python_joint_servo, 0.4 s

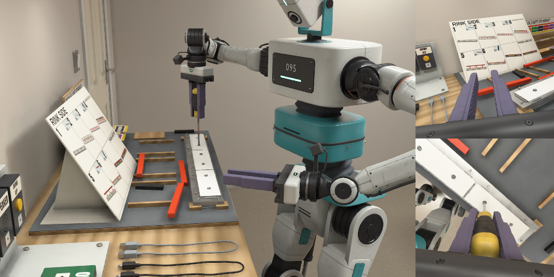R joints 95 81 -75 133 -75 103 43, 303 -318 152, 0 1 -100, 19 -98 0, 29. L joints -2 82 -34 119 -135 -27 17, 465 213 130, 69 -72 0, -72 -69 0, 24. Torso joints 399. Base. Camera 972 1128 531, -42 -86 -28, -90 44 -1
right.servo_j([1.655, 1.411, -1.308, 2.327, -1.316, 1.805, 0.756])
right.gripper.move(0.029)
left.servo_j([-0.030, 1.435, -0.591, 2.082, -2.356, -0.471, 0.291])
left.gripper.move(0.024)
torso.move(0.399)
base.move(0.000, 0.000, 0.000)

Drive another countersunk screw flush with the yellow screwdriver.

right.servo_j([1.725, 1.421, -1.388, 2.332, -1.323, 1.797, 1.628])
right.gripper.move(0.019)
left.servo_j([-0.029, 1.435, -0.590, 2.083, -2.355, -0.468, 0.291])
